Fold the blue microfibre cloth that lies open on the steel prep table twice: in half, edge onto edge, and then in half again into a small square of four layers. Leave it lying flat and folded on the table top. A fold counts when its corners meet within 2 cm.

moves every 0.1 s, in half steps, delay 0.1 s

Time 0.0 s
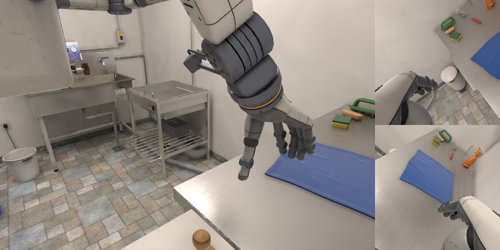C523 R538555337500600500580500560096t515488623i521606624m504606625r487607622l472604602e486456295 L526523444500600500421500439096t515512623i521394624m504394625r487393622l472396602e448479464

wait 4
Re495506494
hold
R505500506t500509501i500491501m500491500r500491500l500493504e502510499 L497500500t500491501i500509501m500509500r500510500l500507504
R516500520t500512501i500488501m500488500r500488500l500491505e515508509 L493502498500502500500t500489501i500512501m500512500r500512500l500509505
R533496537t500513501i500487501m500488500r500488500l500491504e533510522 L491502495500504500500t500487501i500513501m500512500r500512500l501509504
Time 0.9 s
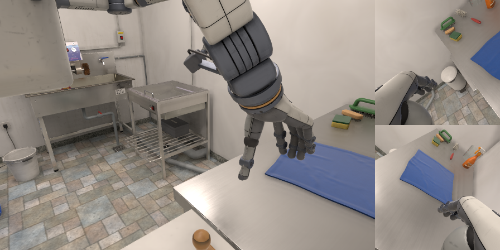C523 R539555338500600500580500560093t515493624i521600626m504601625r488601622l472601604e487457295 L525523444500600500421500439093t515507624i521400626m504399625r488399622l472399604e447479465

R545496551498500501500t500512500i500489500m500488500r500488500l501490504e539512525 L488502495500506500500t500488500i500511500m500512500r500512500l501510504
R553496562t500512500i500489500m500488500r500488500l501492502e539534522 L484504493500506500500t500488500i500511500m500512500r500512500l500508502
R560494570t500512500i500490500m500488500r500488500l500484502e524572504 L481504492500506500500t500488500i500510500m500512500r500512500l500516502
R568490574t500512500i500489500m500488500r500488500 L480502491500506500500t500488500i500511500m500512500r500512500
R571488574500500497500t500507500i500497500m500498500r500495500l500496500e508660509 L480502491500508500500i500504500m500502500r500505500l500504500
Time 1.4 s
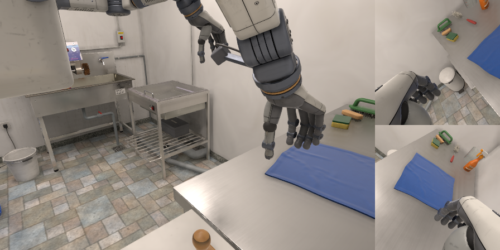C523 R553554354499600499580501560055t515512624i521582626m504582625r488582622l473582610e495474298 L521524442500600500418500443055t515488625i521418626m504418625r488418622l472418610e445480468

R571488571t500501500i500497500m500497500r500497500l500499500e517652543 L480504491498508501500t500499500i500503500m500503500r500503500l500501500
R572490575500500497500t500500499i500498500r500498500l500499500 L480504491498508501500t500500499i500502500r500502500
R573492580t501515498i500489499m500494499 L480504491501506502500t501486497i500510498m500507499l500502500
R572492578499502498500t500503500i500497500m500499500 L480504491500506500500t500497500i500503500m500501500
R572492578t500499501i500501500m500499500 L478504489500508500500t501486498i500507499m500504499
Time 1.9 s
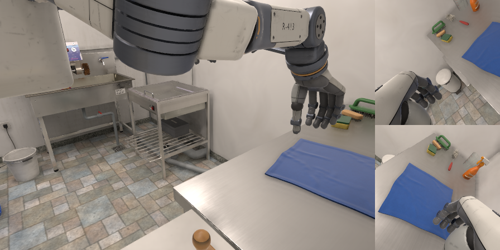C523 R571552374498600500580502560035t515523624i521572625m504575625r488576622l472578610e503503319 L516524439500600500414500449035t516477623i521428625m504425625r488424622l472422610e441480471

R566492575i500504500 L480504491500508500500t499506501i500496500m500499500
R560492567t500497500m500499500 L482504494498506501500i500497500
R553494555499500498500 L485502494498504501500
R544494544 L488500495500504500500
R529496526 L492502496
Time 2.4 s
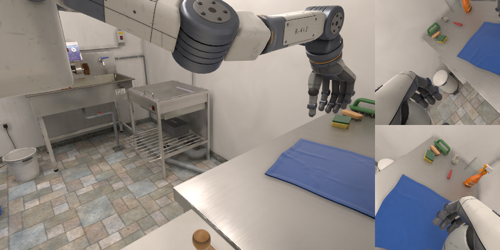C523 R587551393497600499579503561042t515519624i521575625m504575625r488576622l472578610e512502346 L511525437500600500411500454041t515481624i521426625m504425625r488424622l472422610e439481473

L496502498501502502500
hold
L502498499
hold
hold
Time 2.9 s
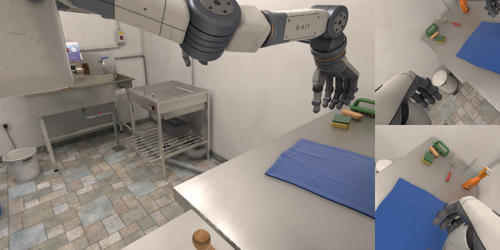C523 R589551395498600499580502560042t515519624i521575625m504575625r488576622l472578610e513501348 L510525437500600500411500455041t515481624i521425625m504425625r488424622l472422610e439481473

R500502500 L500502500
R500508500e500508497 L500508500e498506501
R500518500e500518497 L500520500e498516501
R500528500e500530500 L500530500e498528501
R500538500e500538500 L500538500e498538501
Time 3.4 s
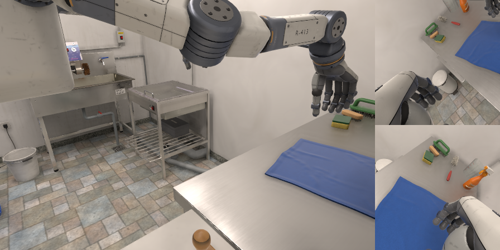C523 R589554394498600499580502560042t515519624i521575625m504575625r488576622l472578610e513505348 L510529437500600500411500455041t515481624i521425625m504425625r488424622l472422610e439485473

R500550500e498544501 L500548500e498546501
R502554499e500546503 L500552500e498550501
R500550500e498546501 L500550500e498548501
R500544500e500544500 L500546500e500544500
R500540500e500542500 L500542500e500542500
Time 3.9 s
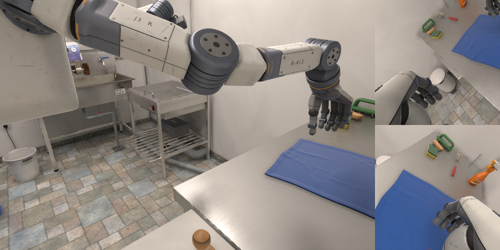C523 R589568394498600499580502560042t515519624i521575625m504575625r488576622l472578610e513517348 L510543437500600500411500455041t515481624i521425625m504425625r488424622l472422610e439497473

R500542500e500542500 L500542500e500544500
R500544500e500542500 L500542500e500544500
R501540502e500540500 L500540500e500540500
R500538500e500542500 L500540500e500540500
R500542500e500542500 L500542500e500542500
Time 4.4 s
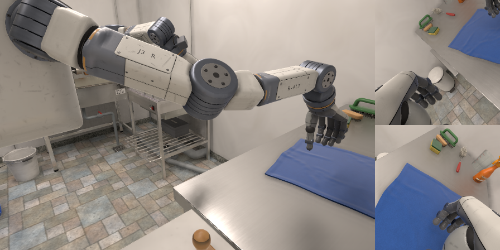C523 R589579394498600499580502560042t515519624i521575625m504575625r488576622l472578610e513528348 L510554437500600500411500455041t515481624i521425625m504425625r488424622l472422610e439509473

R500542500e500542500 L500542500e500542500
R500544500e500544500 L500544500e500544500
R500542500e499544498 L500542500e500542500
R500544500e500544500 L500542500e500542500
R500542500e500544500 L500544500e500544500
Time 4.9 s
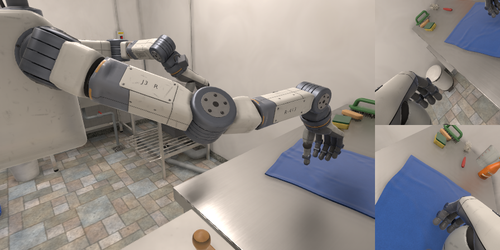C523 R589591394498600499580502560042t515519624i521575625m504575625r488576622l472578610e513540348 L510566437500600500411500455041t515481624i521425625m504425625r488424622l472422610e439521473

R500540500e500542500 L500542500e500542500
R500538500e500540497 L500538500e500540500
R500532500e502540496 L500530500e500536500
R500522500e500530497 L500520500e500526500
L500508500
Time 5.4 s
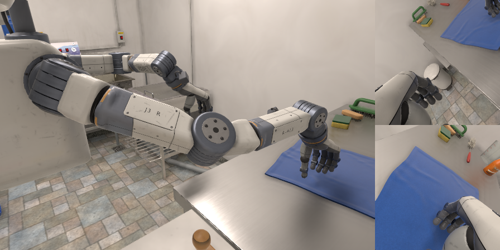C523 R589600395498600499580502560042t515519624i521575625m504575625r488576622l472578610e513550348 L510575437500600500411500455041t515481624i521425625m504425625r488424622l472422610e439531473

R500502500
hold
hold
hold
hold
R500506500
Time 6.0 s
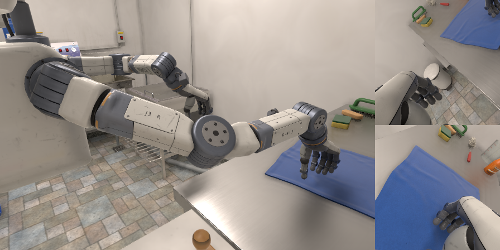C523 R589600395498600499580502560042t515519624i521575625m504575625r488576622l472578610e513550348 L510575437500600500411500455041t515481624i521425625m504425625r488424622l472422610e439531473

R500510500
R500512500
R500512500
R500512500
R500512500
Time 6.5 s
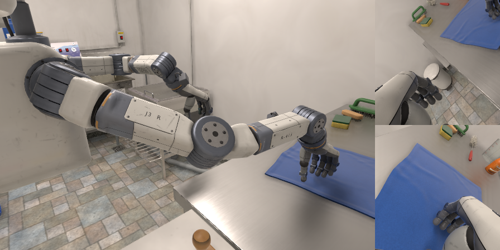C523 R589603394498600499580502560042t515519624i521575625m504575625r488576622l472578610e512551348 L510575437500600500411500455041t515481624i521425625m504425625r488424622l472422610e439531473

R500512500
R500512500
R500510500
R500510500
R500512500
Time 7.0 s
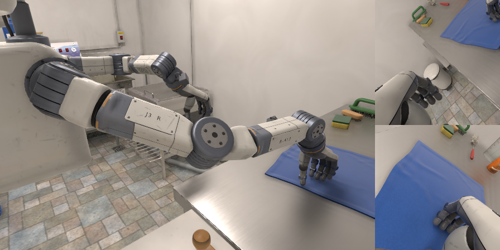C523 R589606394498600499580502560042t515519624i521575625m504575625r488576622l472578610e512552349 L510575437500600500411500455041t515481624i521425625m504425625r488424622l472422610e439531473

R500512500
R500512500
R500500500
hold
hold
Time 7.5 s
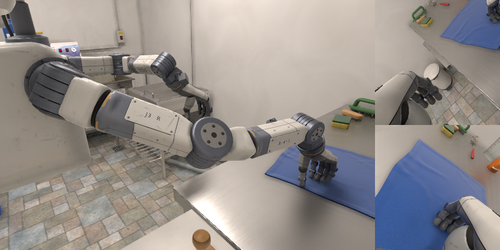C523 R589607395498600499580502560041t515518624i521575625m504575625r488576622l472578610e512552350 L510575437500600500411500455041t515481624i521425625m504425625r488424622l472422610e439531473

hold
Rm500501500
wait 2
R490502500500502500500
R474502500500504500500
R458502499500506500500
R442502498500508500500
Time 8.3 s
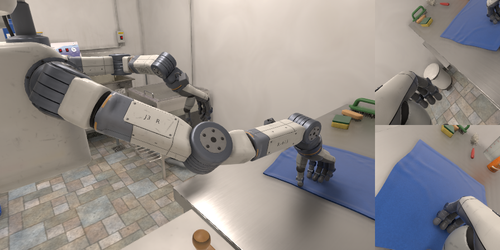C523 R586607395499600499581502558042t515519624i521575625m504575625r488576622l472578610e510556343 L510575437500600500411500455041t515481624i521425625m504425625r488424622l472422610e439531473

R433502500500510500500
R429502501500512500500
R429504501500512500500m500500501
R426502501501512502500
R429502501500512503500i500500501
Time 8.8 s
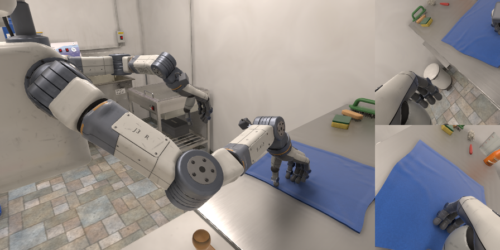C523 R567608395500600499587501550042t515519624i521575625m504576625r488576622l472578610e503561329 L510575437500600500411500455041t515481624i521425625m504425625r488424622l472422610e439531473

R436504501500510503500
R446504500500508503500
R456504500498508501500i500499500m500499500
R472504500
R487504500i500499499
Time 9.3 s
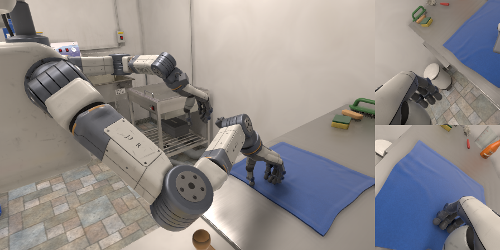C523 R552608396499600499591501542042t515519624i521575626m504575626r488576622l472578610e500563324 L510575437500600500411500455041t515481624i521425625m504425625r488424622l472422610e439531473

R497504500500500503500
hold
Rt500499501
R503494500m500500499 L508506491
R502478499 L521514478
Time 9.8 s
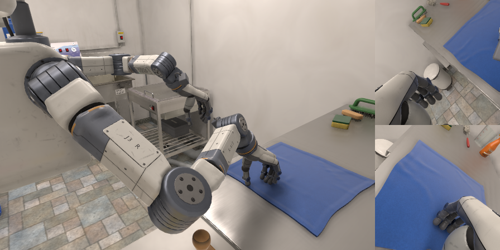C523 R551607396498600499591502542042t515518625i521575625m504575625r488576622l472578610e500563324 L511576436500600500411500455041t515481624i521425625m504425625r488424622l472422610e439531473

R506458492 L535524461
R512442483t500501499 L546532449
R522446461502496499500 L548534448
R535462435500488497500 L542530453500500497500
R542476419500486497500 L534524462502500496500
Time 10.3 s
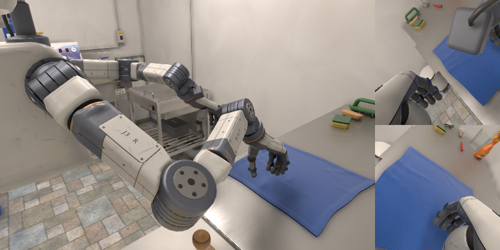C523 R556595387500600500589501546041t515519624i521575625m504575625r488576622l472578610e501555316 L522584424500600500411500455041t515481624i521425625m504425625r488424622l472422610e450535460

R544486415502486499500 L524518473502500496500
R546490414502486499500 L521514478e515500475
R546490414502488499500 L521514478500500497500
R544490418500488497500 L521514478
R539490427500490497500 L516512479500500497500
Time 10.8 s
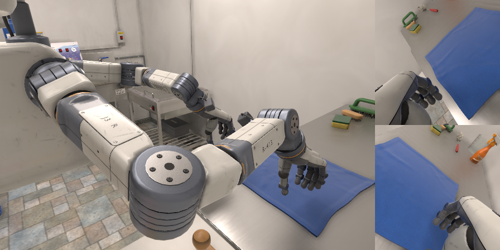C523 R568592364502600501583498556041t515519624i521575625m504575625r488576622l472578610e497541304 L528588417502600501411502455041t515481624i521425625m504425625r488424622l472422610e454537452

R533490437502492499500 L515510483
R528492449502492499500 L513508487502500499500
R517496468 L508506491
R507500486
hold
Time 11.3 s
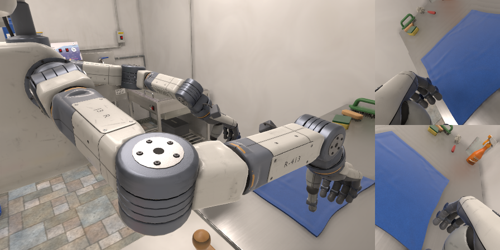C523 R574590352503600502580496560041t515519624i521575625m504575625r488576622l472578610e496537302 L530590414503600502411504455041t515481624i521425625m504425625r488424622l472422610e456538448

hold
hold
hold
R501514507 L510514500
R504530515 L520528499
R508546519 L527544496500502500500
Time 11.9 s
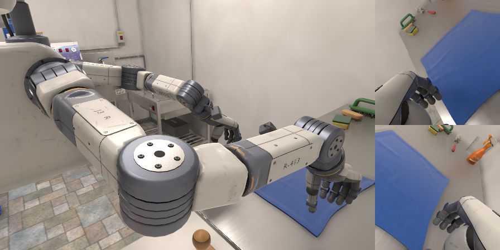C523 R574593353503600502580497560041t515519624i521575625m504575625r488576622l472578610e497541303 L532593414503600502411504455041t515481624i521425625m504425625r488424622l472422610e456539446

R509552521502500499500 L532554495
R507552518 L526554497
R504546512 L516544497500500497500e498530473
R502536506 L507536499e495528484
R500526500 L503526500
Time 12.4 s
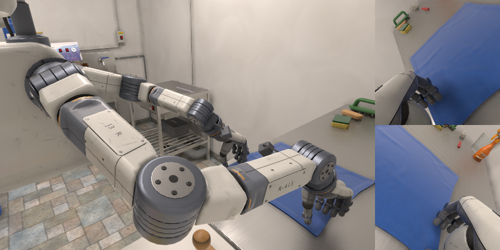C523 R576606357503600503580496560041t515519624i521575625m504575625r488576622l472578610e498550308 L538606413503600502410504456041t515481624i521425625m504425625r488424622l472422610e457547437

R499514498 L500512500
hold
L498502501
hold
hold
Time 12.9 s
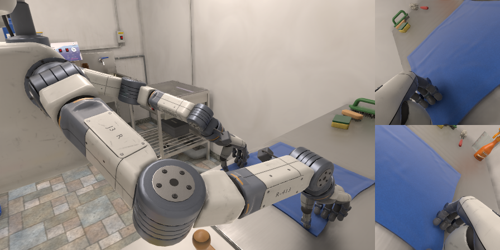C523 R576607357503600503580496560041t515519624i521575625m504575625r488576622l472578610e498550309 L538607413503600502410504456041t515481624i521425625m504425625r488424622l472422610e456547437

Rt500499500
R500502500t500499501
R500504500 L501504502t501501501
R501506502t500498501 L501506502
R500508500 L502508499
hold
R500510500
Rt500498500m500500501
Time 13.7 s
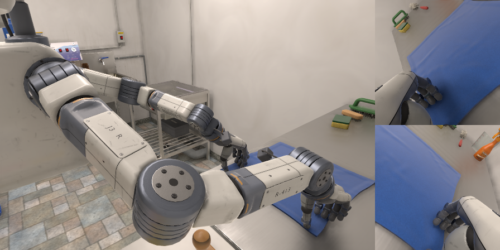C523 R576607357503600503580496560041t515519625i521575625m504575625r488576622l472578610e498551309 L538607413503600502410504456042t515481625i521425625m504425625r488424622l472422610e456548436

L500508500
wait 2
Rt500504500i500496500m500494500r500495500l500497500 Lt501495500i500504500m500504500r500505500l500503500
Rt500505500 Lt500495500
Ri500496500m500494500r500495500l500496500 Li500504500m500504500r500505500l500504500
Rt500505500i500496500m500494500r500495500l500496500 L501510502t500495499i500504500m500504500r500505500l500504500
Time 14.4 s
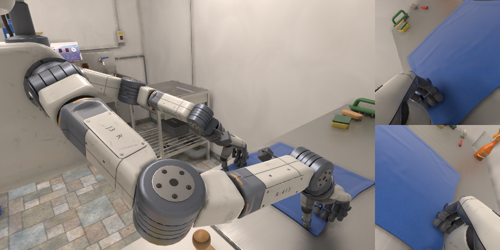C523 R576607357503600503580496560035t515521625i521571625m504570626r488571622l472575610e498551309 L538607413503600502410504456035t515478625i521429625m504428625r488429622l472425610e456548437

Rt500505500i500496500m500494500r500495500l500496500 Lt501495499i500504500m500504500r500505500l500504500
Rt500505500i500496500m500494500r500495500l500496500 L501508502t501496500i500504500m500504500r500505500l500504500
R502512499t500505500i500496500m500494500r500495500l500495500 Li500504500m500504500r500505500l500505500
Rt500505499i500496500m500494499r500495500l500495500 Lt500497500i500504500m500504500r500505500l500506500
R500510500t500506499i500496500m500494499r500494500l500494500 Lt500496500i500504500m500504500r500505500l500506500
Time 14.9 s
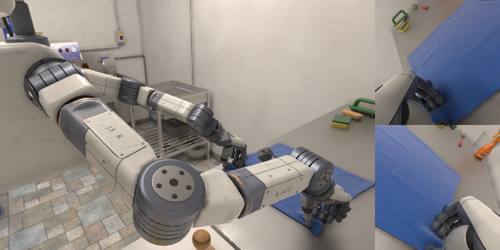C523 R576607357503600503580496560022t515526625i521565625m504561626r488564622l472568610e498551309 L538608413503600502410504456025t515474624i521434625m504433625r488436622l472432610e456548437

Rt500505500i500496500m500494500r500494500l500494500 L501510502i500505500m500504500r500505500l501506500
Ri500496500r500494500l500494500 Lt500497500i500505500m500504500r500505500l501506500
R499510498t500503500i500496500m500495500r500494500l500494500 Lt501497500i500505500m500504500r500506500l500506500
Rt500504500i500496500m500494500r500494500l500494500 Lt501496500i500505500m500504500r500506500l500506500
Rt500505500i500496500r500494500l500494500 Li500505500m500504500r500506500l500506500
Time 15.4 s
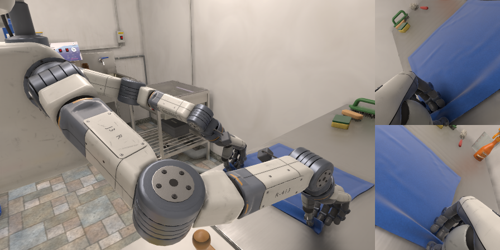C523 R576608357504600503580495560009t515532624i521558625m504554625r488555622l472559610e498551309 L538608413504600502410504456014t515469624i521441625m504439625r488444622l472442610e456548436

Ri500496500m500495500r500494500l500494499 Lt500496500i500505500m500504500r500506500l500506499
Rt501506500i500496500m500495499r500495499l500494499 Lt500496501i500506500m500504501r500506500l500506499
Rt501502500i500495500m500498499l500495500 Li500506499m500504500l500505500
Ri500495500 Lt500495500i500507499m500505500
Ri500494499 Lt500492499i500507498m500506499r500501499
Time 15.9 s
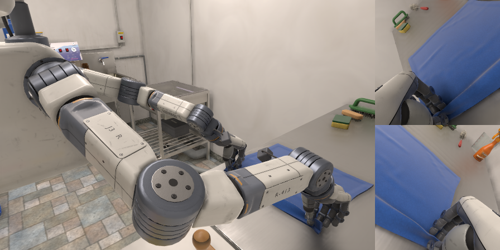C523 R576607357504600503580495560004t514534625i521554626m504551626r487547621l472550609e498551309 L538607413504600502410505456005t515466625i521447626m504445626r487452622l472450609e456548437

Rt501505499 Lt500497499m500506499
Rt502520494i499491496m501494497 L498510501i499502499m500507499
Rt504534485i498484492m501490495 Lt501481494i498510496m500505497
Rt506543477i498478488m501487493 Lt503467486i498518492m501508495
R500510500i496478489 Lt506456477i497524488m501511493
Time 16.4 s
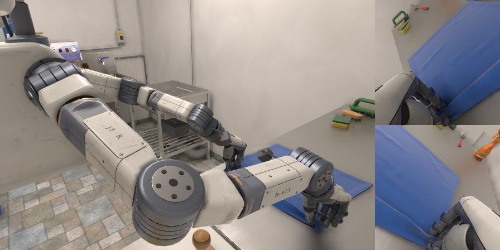C523 R576607357504600503580495560000t515536625i525550625m504551626r487547621l472549610e498551309 L538607413504600502410505456002t515464625i521448626m504448626r487453621l472451610e456548437

Ri493481490 L500508503t506458477
Ri496479489 Li499525488
Ri497478489
hold
hold
R495498494 L493496498
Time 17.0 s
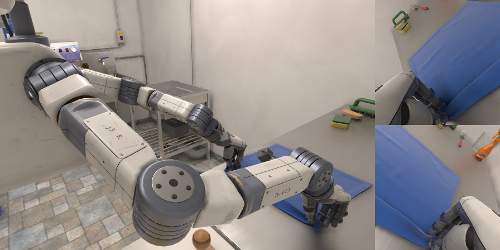C523 R576607358504600503580495560000t514537624i521551626m504551626r487547621l472549610e498551309 L538607413504600502410505456000t515462625i521448626m503448626r487453621l472451610e456548437

R488484489 L486482493
R482466484m501486493 L481466490
R478452482 L476454486
R477454485 L477456488501500502500
R483464488 L483466488
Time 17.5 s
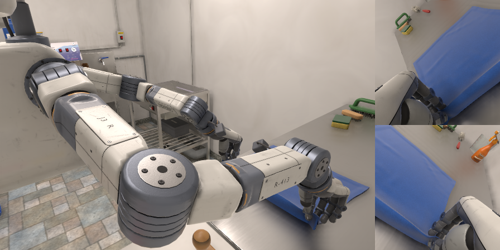C523 R571599354504600503580495560000t514537624i521552626m505551626r487547621l472549610e495540301 L533599410504600503411505456000t515462625i521447626m503448626r487453621l472451610e456545442

R491480492 L491480495
hold
R500500500
hold
hold
hold
